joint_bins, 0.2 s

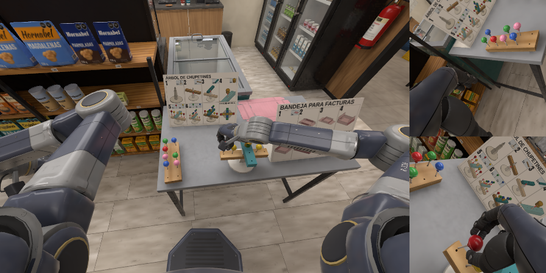R joints 45 82 -104 109 48 -52 49, 477 -88 991, 2 -2 -100, 87 50 1, 23, tips 15 27 124, 24 66 125, 6 66 125, -10 41 63, -21 39 57. L joints 10 85 98 101 -62 -113 -142, 335 438 1023, -1 0 -100, -84 55 1, 96, tips 15 12 123, 21 -106 124, 4 -106 125, -13 -107 122, -28 -104 102. Torso joints 667. Base. Head 0 52. Camera 109 0 1521, 61 0 -79, 0 -100 0

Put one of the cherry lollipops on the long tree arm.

129 128 127 128 127 130 128 22 128 128 128 128 128 128 128 128 128 128 128 128 128 128 128 128 128 128 128 128 128 128 255 128 128 128 128 128 128 128 128 128 128 128 128 128 128 128 128 128 128 128 128 128
